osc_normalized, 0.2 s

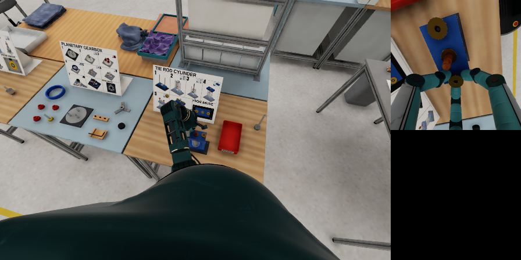R 505 141 957, -1 0 -100, -66 75 1, 19, tips 0 -18 152, 16 9 151, -15 9 151. Base. Camera 96 14 1720, 48 11 -87, 21 -98 0

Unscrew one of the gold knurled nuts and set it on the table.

[-0.001, -0.002, 0.001, -0.002, -0.007, 0.663, 0.94, 0.000, 0.026, -0.019, -0.030, -0.020, -0.026, 0.036, -0.023, -0.029, 0.000, 0.000, 0.000]
